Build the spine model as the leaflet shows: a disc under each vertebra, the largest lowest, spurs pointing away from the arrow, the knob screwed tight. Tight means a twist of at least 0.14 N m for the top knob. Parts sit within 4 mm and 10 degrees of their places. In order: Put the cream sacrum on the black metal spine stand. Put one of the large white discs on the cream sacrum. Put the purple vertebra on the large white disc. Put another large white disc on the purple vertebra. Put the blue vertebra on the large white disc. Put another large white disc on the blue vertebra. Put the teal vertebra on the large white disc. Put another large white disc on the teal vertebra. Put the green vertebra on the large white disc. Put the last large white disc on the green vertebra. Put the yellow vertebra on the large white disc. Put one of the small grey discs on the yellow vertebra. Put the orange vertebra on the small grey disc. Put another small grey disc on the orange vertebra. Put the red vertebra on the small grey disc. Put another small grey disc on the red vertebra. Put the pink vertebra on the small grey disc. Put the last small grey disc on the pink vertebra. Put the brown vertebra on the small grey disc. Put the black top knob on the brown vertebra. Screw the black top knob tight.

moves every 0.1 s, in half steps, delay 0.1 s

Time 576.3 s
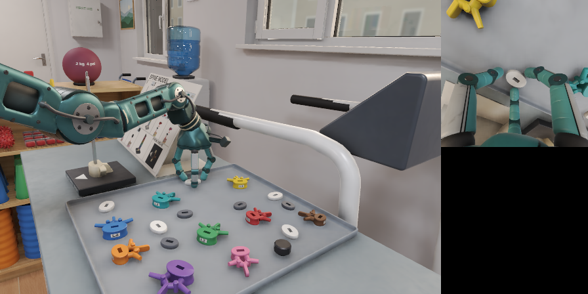C518 R488583443500600500421500439043t500469653i526515653m475514653e440526375

hold
hold
Ri499500499
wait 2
Rt500504500i496498500m503498500
Rt500505500m504498500
Rt500505500
Rt500505500i496498500m504498500
Rt500502499i497498499m503498499
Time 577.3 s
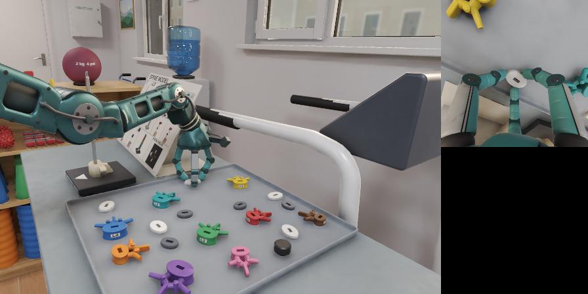C518 R488583443501600500421501439034t500475653i522513653m478513653e440526375

Rt500505498i493496497m507496497
Rt500508496i489494495m511494495
Ri489494495
hold
Rt500506497i491495496m508495496
Rt500503499i494497498m506497498
hold
Ri494497497
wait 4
R500500500
R500496500
R500492500t500504499i495497499
R500490500t500504499m505497498
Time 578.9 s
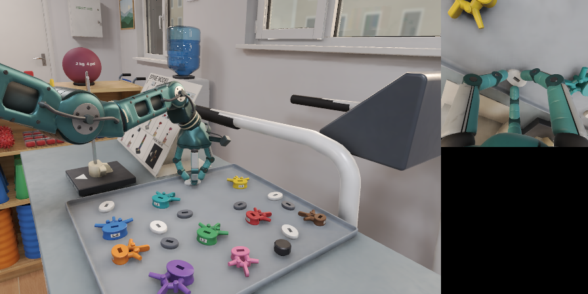C518 R488582443500600500421500439026t500478651i518511651m481511651e440526375

R500486500t500503499i495497499m505497498
R500482500t500503499i494496497m506497497
R500500500t500503499i493496497m507496497
R500508500t500503499i492495496m508495496
hold
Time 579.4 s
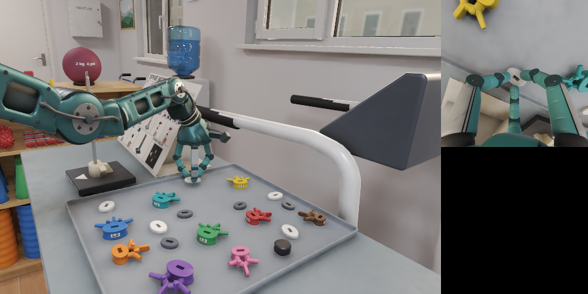C518 R488581443500600500421500439023t500483650i518510652m482511651e440526375

hold
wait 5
R500502500
Rt500497500i495497497m505497497
Rt500491502i502501500m498501500
R500500500t500486503i507504501m493504501
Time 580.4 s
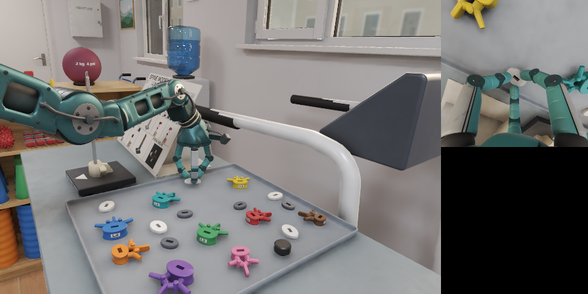C518 R488581443500600500421500439022t500484649i518510652m482511651e440526375

Ri508505501m492505501
Rt500493501m493504501
Rm497502501
hold
hold
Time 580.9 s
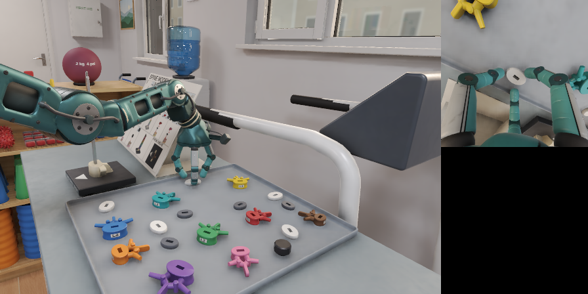C518 R488581443500600500421500439044t500470652i526515652m474515653e440526375

R499496498
R501492497
R503490497
R504486494
R503486492
R505490490
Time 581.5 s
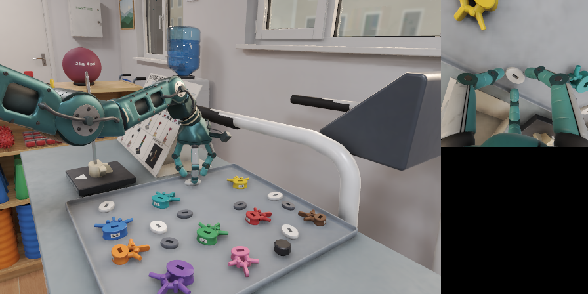C518 R488579442501600500421501439044t500470652i526515652m474515653e440527375

R505492492
R503494492
hold
hold
hold
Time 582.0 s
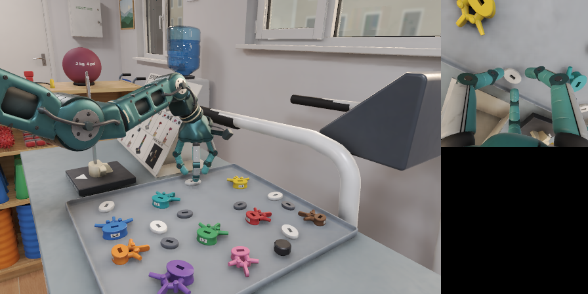C518 R489578440500600500421500439044t500470652i526515652m474515653e441528374

Rt500497501i502501501m498501501
Rt500484505i513508504m487508504
Rt500469505i530517504m470517504
Rt500456501i540523500m460523500
Rt500462496i535520496m465520496
hold
Rt500488497
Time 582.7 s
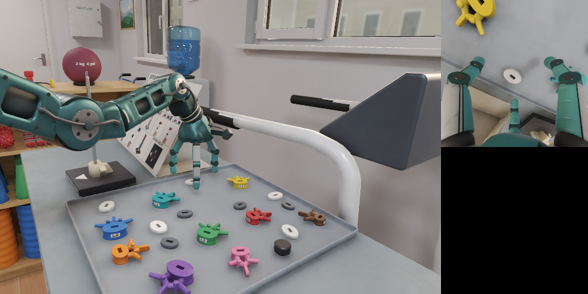C518 R489578440500600500421500439131t500426656i564537655m436537656e441528374

hold
Rt500497499
hold
Rt500510500i495497500m505497500
R501500502t500514500i490494500m510495500
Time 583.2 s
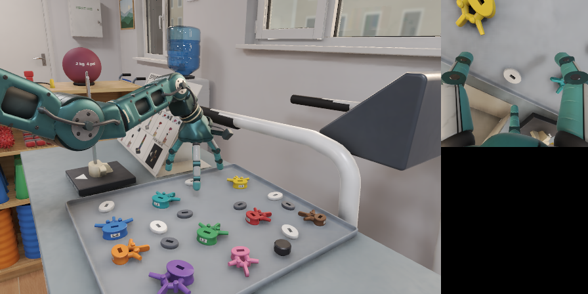C518 R489577440500600500421500439148t500414652i573542652m427542653e441528374

R500502504i490494500m509495500
R498502507t500508499i490494499m509495499
R497502508t500505500i490494500m509495500
R497500508t500505500i490494500m509495500
R496502506t500505500i489494500m510494500
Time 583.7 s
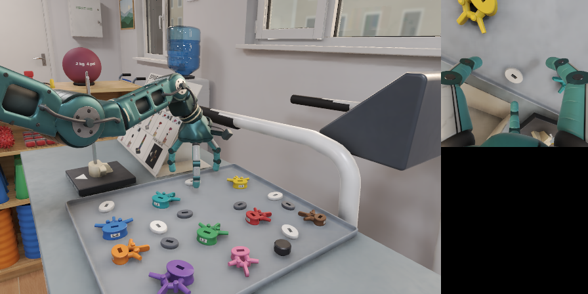C518 R489578442500600500421500439120t500431652i558534652m441534653e441527374

R498502505t500507500i490494500m509495500
Rt500508500i490494500m509495500
Rt500508500i489494500m510494500
Rt500508500i490494496m510494500
Rt500509500i490494491m510494496
